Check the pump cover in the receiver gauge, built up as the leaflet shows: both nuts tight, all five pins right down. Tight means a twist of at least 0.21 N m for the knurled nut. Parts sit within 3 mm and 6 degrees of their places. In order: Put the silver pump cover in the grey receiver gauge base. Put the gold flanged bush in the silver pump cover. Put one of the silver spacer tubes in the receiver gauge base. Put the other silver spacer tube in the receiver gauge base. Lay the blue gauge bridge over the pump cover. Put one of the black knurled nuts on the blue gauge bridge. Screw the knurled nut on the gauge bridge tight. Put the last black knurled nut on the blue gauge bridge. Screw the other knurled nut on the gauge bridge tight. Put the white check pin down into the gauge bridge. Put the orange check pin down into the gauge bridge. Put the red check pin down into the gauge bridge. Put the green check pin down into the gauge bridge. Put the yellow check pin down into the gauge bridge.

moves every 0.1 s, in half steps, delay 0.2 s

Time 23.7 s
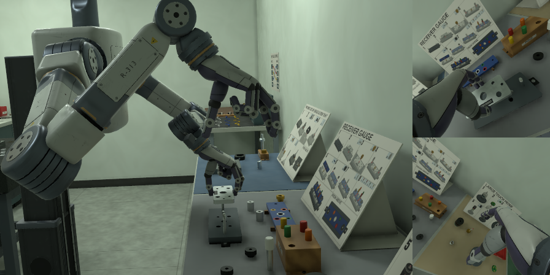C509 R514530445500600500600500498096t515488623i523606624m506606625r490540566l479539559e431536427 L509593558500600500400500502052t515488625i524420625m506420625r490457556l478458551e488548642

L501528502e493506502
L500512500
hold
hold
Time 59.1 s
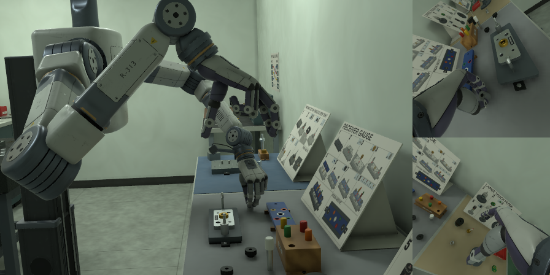C509 R514530445500600500600500498096t515488623i523606624m506606625r490540566l479539559e431536427 L531611593501600500468500595014t515470624i524440625m507441625r490460561l479460555e489513670

L500440500t501487496i499507498m499507497l500499498e496456513
L498430499t502485496m499508497l500499498
L491422495t502484495i498508497m499509496r499499498l500499498
L478426490t502483495i498509497
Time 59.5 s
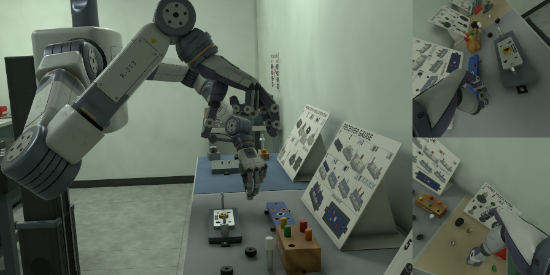C509 R514530445500600500600500498096t515488623i523606624m506606625r490540566l479539559e431536427 L531600593501600500468501595014t515469624i524440626m506441625r490459558l479459553e488506672

L452448478r500499499l500499499e488470513
L428474467r500498499e486496513
L418492460
L422502461
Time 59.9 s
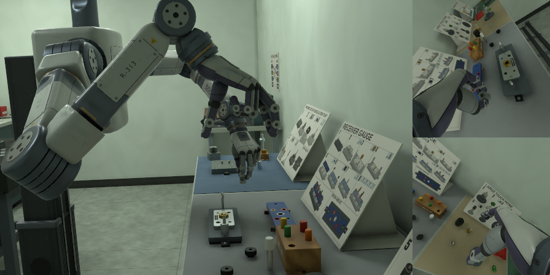C509 R514530445500600500600500498096t515488623i523606624m506606625r490540566l479539559e431536427 L523587590501600500468500595013t515469624i524441625m506441625r490458556l478458551e485498676

L441514473
L465524484
L487520494
L496510499
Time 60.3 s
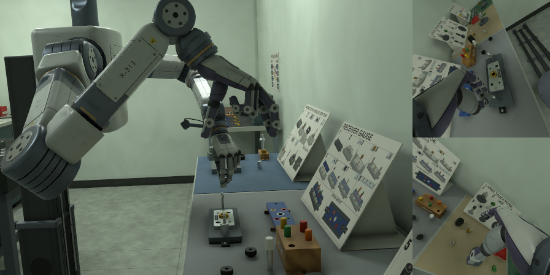C509 R513530445500600500600500498096t515488623i523606624m506606625r490540566l479539559e431536427 L509588583501600500468500595013t515469624i524441625m506441625r490457556l478458551e483503677

L500502500
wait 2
L502504499498500499500
L505506497
L502506499
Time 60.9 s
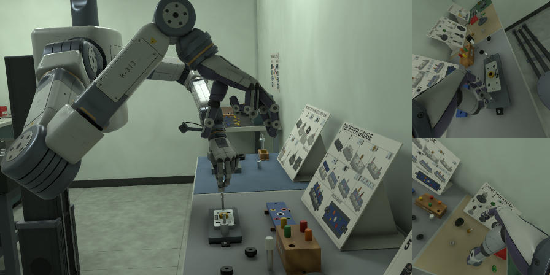C509 R513530445500600500600500498096t515488623i523606624m506606625r490540566l479539559e431536427 L508590582501600500468500595013t515469624i524441625m506441625r490457556l478458551e483505677

L500506500
L500506500
L500506500
L500506500
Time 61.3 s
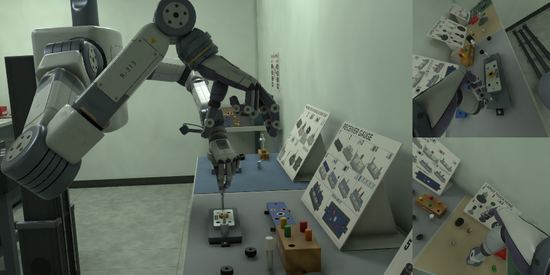C509 R514530445500600500600500498096t515488623i523606624m506606625r490540566l479539559e431536427 L509592582501600499468501595013t515469624i524441625m506441625r490457556l478458551e484506677

L500508500
L500516500
L500524500
L500528500
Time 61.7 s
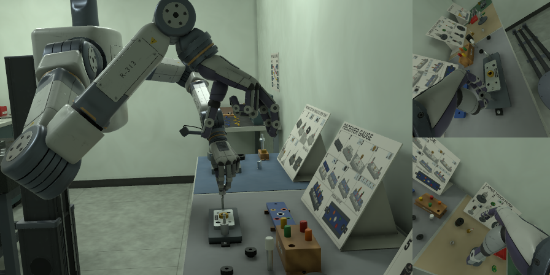C509 R514530445500600500600500498096t515488623i523606624m506606625r490540566l479539559e431536427 L509593582501600499468501595013t515469624i524441625m506441625r490457556l478458551e484507676

L500528500
L500530500t501483494m500508497
L500530500
L500530500
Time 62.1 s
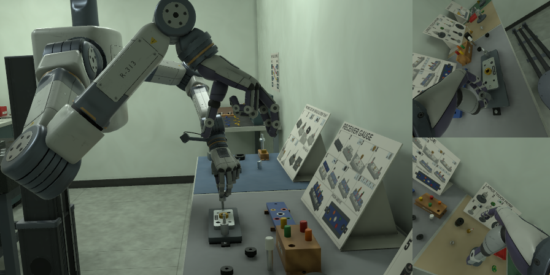C509 R514530445500600500600500498096t515488623i523606624m506606625r490540566l479539559e431536427 L509599582501600499468501595013t515469624i524441625m506441625r490457556l478458551e484511675

L500528500
L500520500
L500510500
L500504500
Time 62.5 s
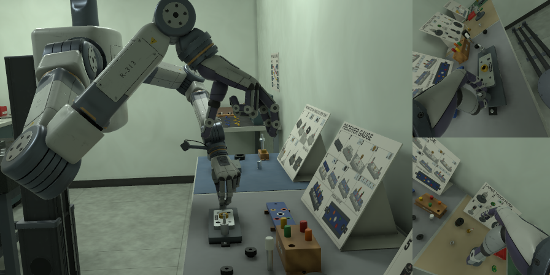C509 R513530445500600500600500498096t515488623i523606624m506606625r490540566l479539559e431536427 L509606582501600499468501595013t515469624i524441625m506441626r490457556l478458551e484515674

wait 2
L500502500t502487497i498507498m500506498
L500500500t500496499i499502499m500502499
Lt500501500i500499500m500499500
L499500502t500503500i500497500m500497500
Lt500504500i500495500m500495500
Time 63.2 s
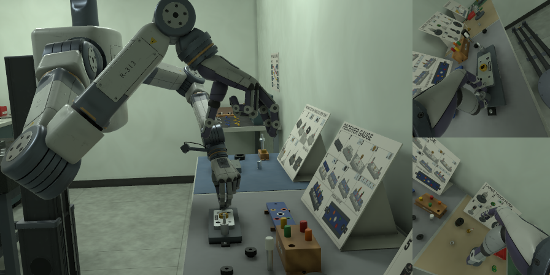C509 R513530445500600500600500498096t515488623i523606624m506606625r490540566l479539559e431536427 L509606582501600499468501595015t514471624i524440625m507441626r490457556l478458551e484516674

Lt500507500i500490500m500489500r500502504l501502503
Lt501503500i500493500m500492500r500501504l500501503
Lm500496500r500502507l500502505
L500496500t500504500i500495500m500496500r500500504l500501503
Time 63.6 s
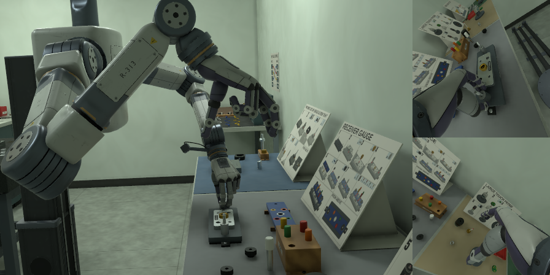C509 R514530445500600500600500498096t515488623i523606624m506606625r490540566l479539559e431536427 L509607582501600499468501595029t514476624i524432626m507432626r490458558l478459553e484516674

L500478500t500516500i500484500m500484499r500500503
L500456500500498500500t500522500i500478500m500478499r500500502l500500502e502468509
L501434498500494500500r500500502e498460514
L507424496500488500500r500500502e494464515
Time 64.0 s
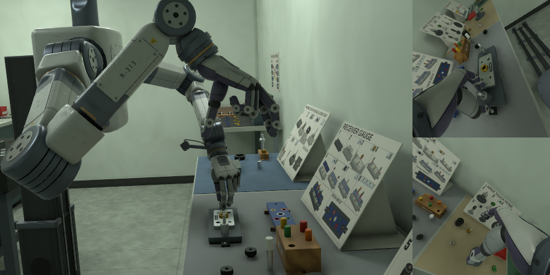C509 R514530445500600500600500498096t515488623i523606624m506606625r490540566l479539559e431536427 L509603582501600499468501595052t515486625i524420626m507419625r490459563l478460556e484515674

L535444485499470502500l501500501e500496500
L566470473499454502500r500501501l501500501
L583490465500444500500r500501501
L587498464500442500500l500500501
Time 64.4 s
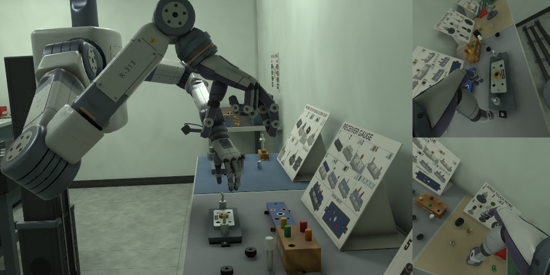C509 R513529445500600500600500498096t515488623i523606624m506606625r490540566l479539559e431536427 L513590580500600499453501588076t515499624i524408626m507407625r490459565l478460558e483509676

L588502462500440500500
L587506464502442499500e539540434
L583516465502442499500e540538426
L580530467500442500500e535542421
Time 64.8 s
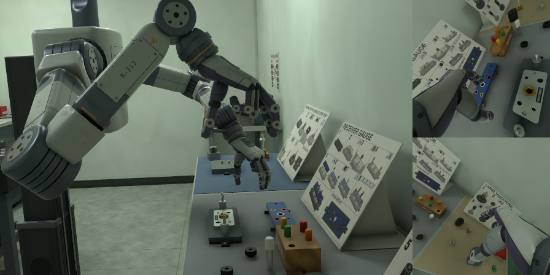C509 R514530445500600500600500498096t515488623i523606624m506606625r490540566l479539559e431536427 L532590572500600499420501560077t515499624i524408626m507407625r490460566l478460559e489518667

L566550471500442500500e525550420
L552564477501444498500e514556421
L529562485501456498500e505550439
L512548493501468498500e499536458
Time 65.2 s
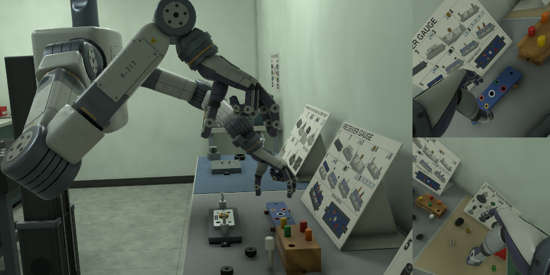C509 R514530445500600500600500498096t515488623i523606624m506606625r490540566l479539559e431536427 L548598566499600500402499522077t515499624i524408626m507407625r490460566l478460559e497527651

L502530499501482498500
L499514502500492500500
L499506502
hold
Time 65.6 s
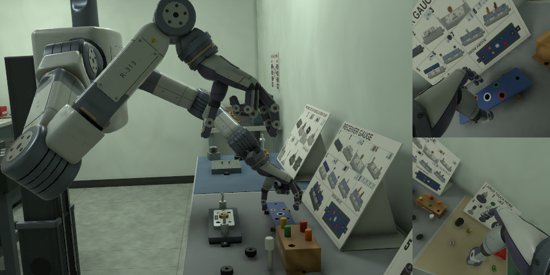C509 R513530445500600500600500498096t515488623i523606624m506606625r490540566l479539559e431536427 L550606565500600499400500501077t515499624i524408626m507407625r490460566l478460559e497535641

hold
hold
L501512498t500494500i500504500m500505500
L501526498502502501500
L498528499t500494500i500504500m500505500
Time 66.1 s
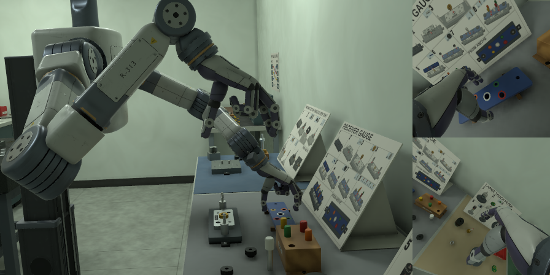C509 R514530445500600500600500498096t515488623i523606624m506606625r490540566l479539559e431536427 L551607565500600500400500501076t515499624i524408626m507407625r490460566l478460559e497535641

L498520499t500495500i500504500m500505500
L500512500t500495500i500504500m500505500
Lt500495500i500505500m500505500
Lt500495500i500505500m500505500
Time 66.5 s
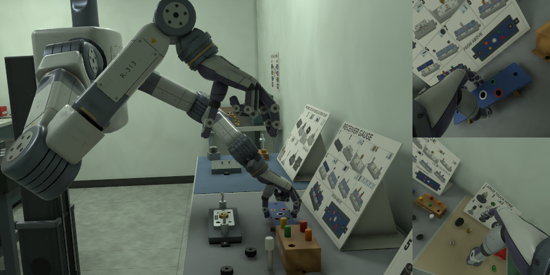C509 R514530445500600500600500498096t515488623i523606624m506606625r490540566l479539559e431536427 L550612565499600500400499502062t515491624i524414626m507415625r490460566l478460559e496538640

Lt500496500i500505500m500501500
Lt500499500i499500500
Lt501487499i499506499m500506499r500500499l501500499
Lt502473495i499513498m499513497r500500497l500500497
Lt503464491i499518498m499518496l501500497
Li499517498r500500497
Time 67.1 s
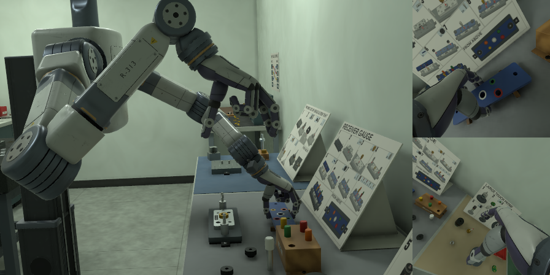C509 R514530445500600500600500498096t515488623i523606624m506606625r490540566l479539559e431536427 L550612565500600500400500502054t515487624i523418625m507418625r490460566l479460559e496538639

Lt503464490i499519497m500519495r500500497l501499498
Lr500500497l500500498
L500494500r500500497l500500498
L500486500r500500497l500500498
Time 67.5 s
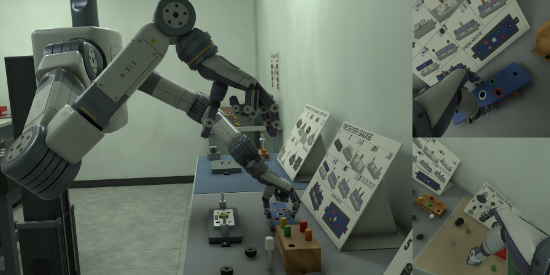C509 R513530445500600500600500498096t515488623i523606624m506606625r490540566l479539559e431536427 L550612565500600500400500502052t515486624i524419625m507419625r490460562l479460555e496538639

L501466498
L501446498r500499498l500499498
L500426500e515464515
L494418500e514460516
